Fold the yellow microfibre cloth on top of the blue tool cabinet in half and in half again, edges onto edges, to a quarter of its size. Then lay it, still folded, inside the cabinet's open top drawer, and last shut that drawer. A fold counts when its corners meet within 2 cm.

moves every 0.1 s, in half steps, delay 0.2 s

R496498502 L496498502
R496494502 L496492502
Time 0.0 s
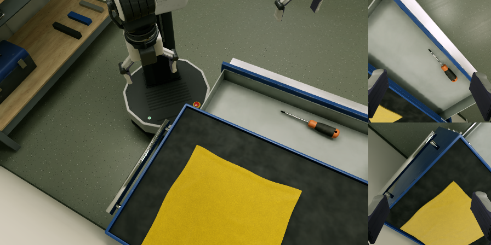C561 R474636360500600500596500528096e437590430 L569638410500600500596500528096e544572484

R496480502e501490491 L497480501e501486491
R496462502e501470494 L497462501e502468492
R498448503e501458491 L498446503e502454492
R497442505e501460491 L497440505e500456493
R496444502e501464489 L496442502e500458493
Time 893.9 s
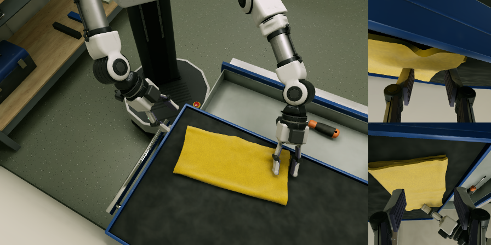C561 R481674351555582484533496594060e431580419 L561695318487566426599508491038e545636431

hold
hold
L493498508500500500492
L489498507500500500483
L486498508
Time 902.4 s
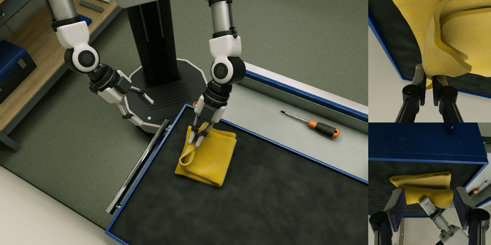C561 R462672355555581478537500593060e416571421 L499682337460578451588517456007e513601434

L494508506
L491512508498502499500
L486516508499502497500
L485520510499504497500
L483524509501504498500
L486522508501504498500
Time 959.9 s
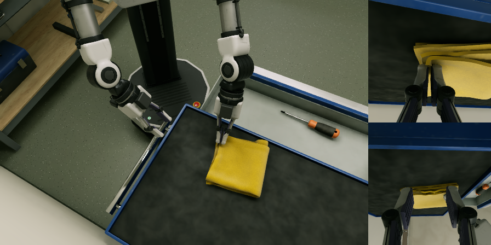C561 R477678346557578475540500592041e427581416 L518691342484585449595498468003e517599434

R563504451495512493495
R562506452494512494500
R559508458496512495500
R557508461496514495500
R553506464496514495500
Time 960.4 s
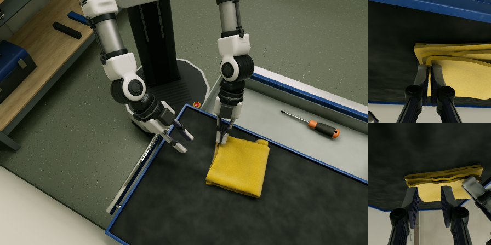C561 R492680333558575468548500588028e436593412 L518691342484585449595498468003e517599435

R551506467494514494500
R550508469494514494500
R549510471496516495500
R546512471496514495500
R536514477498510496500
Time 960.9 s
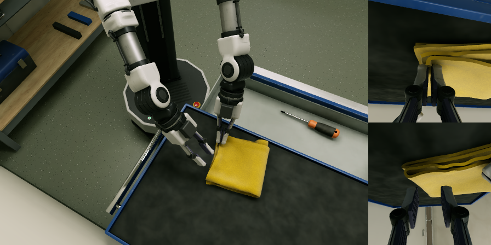C561 R506682324556572460558500582028e443605410 L518691342484585449595498468003e517599435

R526516483
R515514490
R509512496
hold
R500500504498500499500
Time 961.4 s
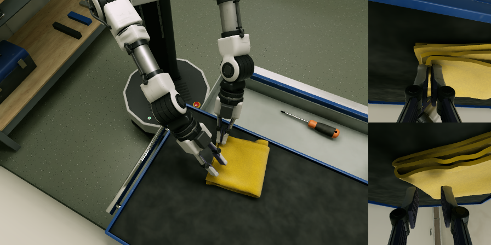C561 R514687319555571456562500578028e447618407 L518691342484585449595498468003e517599435

hold
hold
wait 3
R496498507
hold
hold
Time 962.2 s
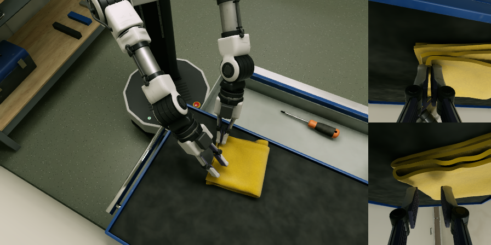C561 R514687318555571456563500578028e447620407 L518691342484585449595498468003e517599435

hold
R497500505
R497506505
R497510505
R497510505
R497510505
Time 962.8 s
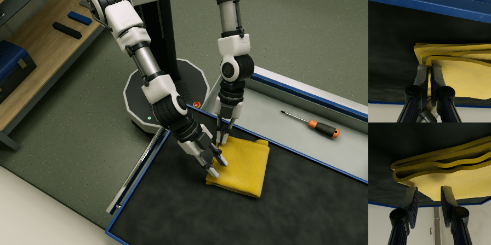C561 R514688319555571456562500578028e447620407 L518691342484585449595498468003e517599435

R497510505
R497510505
R497510505
R497510505
R497510505
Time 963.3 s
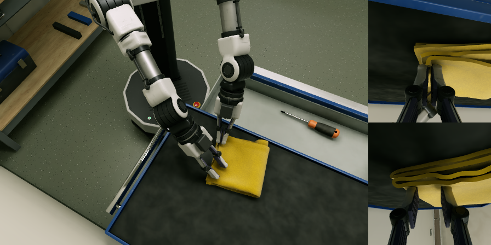C561 R514691319555571456562500578028e447622407 L518691342484585449595498468003e517599435

R497510505
R497496505
R497494505
hold
hold
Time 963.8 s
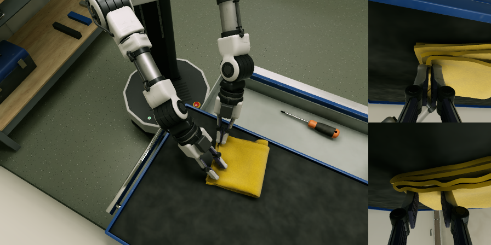C561 R514692319555571456563500578028e447624407 L518691342484585449595498468003e517599435

hold
hold
L496496507
L492496509
L489494512
L487494511500498500500
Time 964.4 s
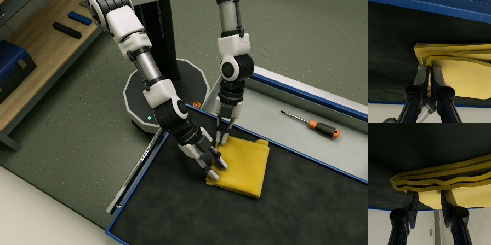C561 R514692319555571456562500578028e447623407 L518691343484585449595498468003e517599435

hold
hold
L500500504
hold
hold
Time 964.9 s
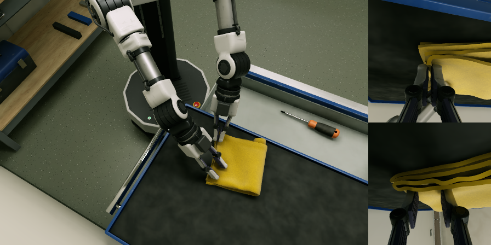C561 R514692319555571456562500578028e447623407 L516690344485585449595498469003e514597435

hold
hold
L497498505
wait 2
L498500503
hold
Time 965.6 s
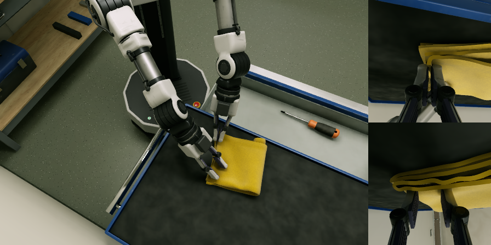C561 R514692319555571456562500578028e447623407 L516690344485585449595498469003e514597435

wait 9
L497502505
L495506504500502500500
hold
hold
hold
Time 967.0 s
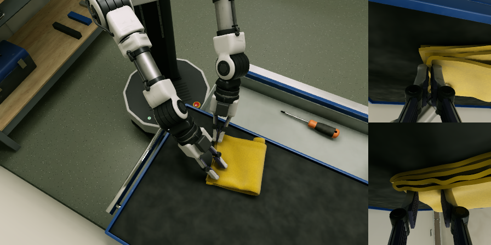C561 R514692319555571456562500578028e447623407 L515691344484585449595498468003e514598435

L493498508500500500511
L488498509500500500523
L485500510
L486498508
hold
L495498504
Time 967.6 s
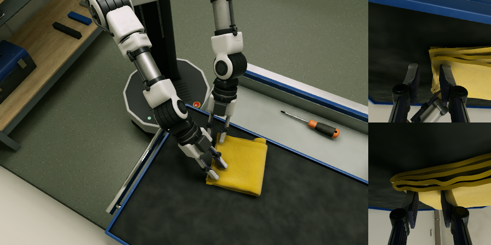C561 R514692319555571456563500578028e447623407 L513692345484585449595498468026e513597435

hold
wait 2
R497482505 L500490504500500500503
R496466507 L500480504500498500504
R484456516500498500500 L501474505
R469458530500496500511 L503474506500500500504
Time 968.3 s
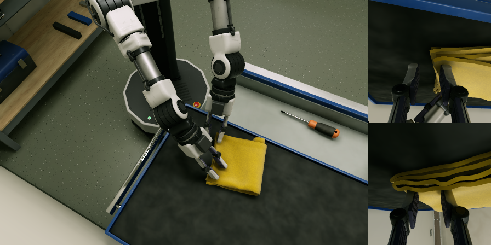C561 R514692319555571456563500578028e447623407 L512691345484585449595498468026e512597436

R456468541502490501500 L505480507503500499500
R450480547502484504512 L508486507503500499503
R446490550504482505500 L510494506504500500500
R443494551504482505508 L510496506504502500503
R445496552504484505500 L509496508
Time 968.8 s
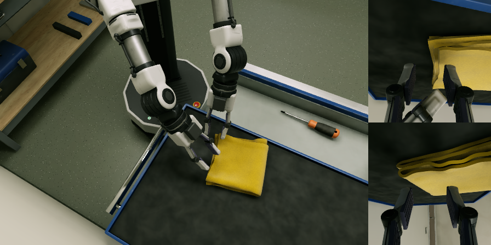C561 R507683325557571459558500582046e444607410 L514686346485586450595498468036e512594437

R445496552502484504507 L508494507503502499500
R445496552502484504500 L507494508503500499500
R445498552504484505508 L508496507503500499505
R446498550504486505500 L509496508503500499500
R449498549504486505503 L510496506503502499500
